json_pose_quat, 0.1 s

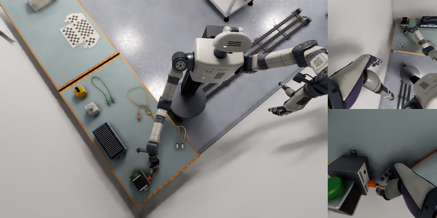R 762 -380 49, 99 3 -16, -16 6 -98, 13, tips 15 27 125, 15 67 125, 7 43 74, -10 40 66, -22 39 59. L 385 153 721, -48 -8 -87, -87 16 46, 96, tips 15 12 123, 21 -106 124, 4 -106 125, -13 -107 122, -28 -104 102. Base. Camera 634 -364 1450, -24 4 -97, -2 100 5
{"right": {"position": [0.762, -0.380, 0.049], "rotation": [0.481, -0.529, 0.548, -0.434], "gripper": 0.013, "thumb": [0.015, 0.027, 0.125], "index": [0.015, 0.067, 0.125], "middle": [0.007, 0.043, 0.074], "ring": [-0.010, 0.040, 0.066], "little": [-0.022, 0.039, 0.059]}, "left": {"position": [0.385, 0.153, 0.721], "rotation": [0.214, 0.636, -0.730, -0.131], "gripper": 0.096, "thumb": [0.015, 0.012, 0.123], "index": [0.021, -0.106, 0.124], "middle": [0.004, -0.106, 0.125], "ring": [-0.013, -0.107, 0.122], "little": [-0.028, -0.104, 0.102]}, "base": [0.000, 0.000, 0.000]}

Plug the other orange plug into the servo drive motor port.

{"right": {"position": [0.750, -0.372, 0.066], "rotation": [0.446, -0.591, 0.531, -0.412], "index": [0.015, 0.066, 0.125], "middle": [0.007, 0.043, 0.075], "little": [-0.021, 0.039, 0.060]}, "left": {"position": [0.386, 0.154, 0.721]}}
